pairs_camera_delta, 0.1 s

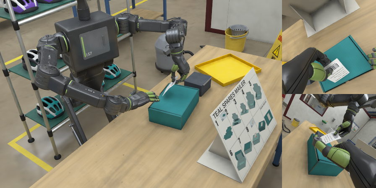R 23 61 1359, 41 51 76, 64 -75 15, 22, tips 91 68 74, 21 104 125, 4 106 125, -13 107 122, -29 103 103. L 161 -65 1409, -34 68 65, -83 -54 13, 0, tips 14 -45 122, 21 -55 124, 5 -53 125, -10 -43 56, -22 -42 51. Base. Camera 1768, -7 -83 -55

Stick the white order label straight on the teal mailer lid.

R: position x=+14 y=-9 z=+25 rotation rx=+0.0 ry=-1.5 rz=-1.1 grip=+1 thumb thumb_x=+0 thumb_y=+0 thumb_z=+0 index index_x=+0 index_y=+2 index_z=-1 little little_x=+1 little_y=+1 little_z=+0 | L: position x=+1 y=-1 z=+1 rotation rx=-0.3 ry=+0.0 rz=+0.0 grip=+1 thumb thumb_x=+3 thumb_y=-16 thumb_z=-6 index index_x=-1 index_y=+12 index_z=-6 middle middle_x=-1 middle_y=+16 middle_z=-10 ring ring_x=+0 ring_y=+0 ring_z=+0 little little_x=+0 little_y=+0 little_z=+0 | base forward=+0 left=+0 turn_left=+0.0
